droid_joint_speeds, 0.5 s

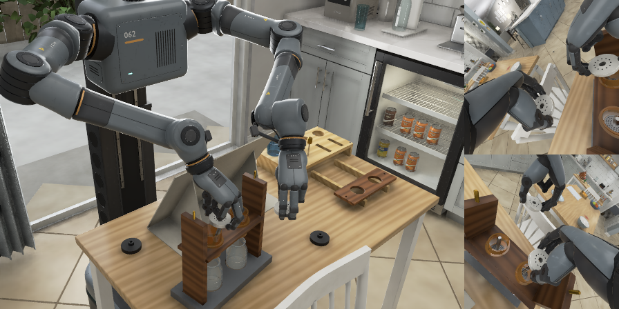R joints 75 64 -93 110 55 -45 60, 598 -128 248, -11 -2 -99, 94 33 -11, 46, tips 17 15 124, 26 78 125, 6 77 124, -13 42 56. L joints 78 40 -86 83 68 -40 32, 683 0 268, 1 0 -100, -79 62 0, 46, tips 17 -15 124, 26 -76 125, 6 -78 124, -13 -42 57. Torso joints 735. Base. Camera 1259 -703 937, -64 58 -51, 66 75 3

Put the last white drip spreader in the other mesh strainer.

[0.00, -0.02, 0.00, -0.03, 0.01, 0.01, -0.01, 0.67, 0.000, 0.000, 0.000, 0.000, 0.000, 0.000, 0.000, 0.000, 0.000, 0.000, 0.000, 0.000, 0.00, 0.00, 0.00, 0.00, 0.00, 0.00, 0.00, 0.68, 0.000, 0.000, 0.000, 0.000, 0.000, 0.000, 0.000, 0.000, 0.000, 0.000, 0.000, 0.000, 0.000, 0.000, 0.000, 0.000]
